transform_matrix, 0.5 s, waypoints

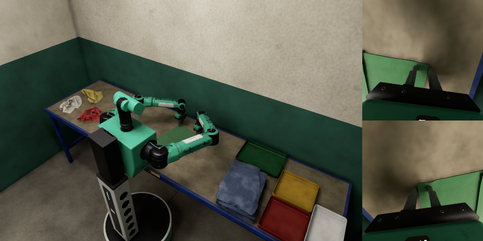R 688 -93 27, -8 1 -100, -99 7 8, 30. L 705 130 27, -7 1 -100, 99 -7 -7, 30. Base. Camera -609 -1009 1470, 59 51 -63, 65 -76 0
right matrix: -0.068 -0.995 -0.075 0.688 -0.998 0.068 0.009 -0.093 -0.003 0.076 -0.997 0.027; gripper: 0.030
left matrix: 0.072 0.995 -0.070 0.705 0.997 -0.072 0.007 0.130 0.002 -0.070 -0.998 0.027; gripper: 0.030
base: 0.000 0.000 0.000

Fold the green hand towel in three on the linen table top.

right matrix: -0.069 -0.995 -0.075 0.689 -0.998 0.068 0.009 -0.093 -0.003 0.076 -0.997 0.019
left matrix: 0.072 0.995 -0.069 0.705 0.997 -0.072 0.006 0.129 0.001 -0.070 -0.998 0.018
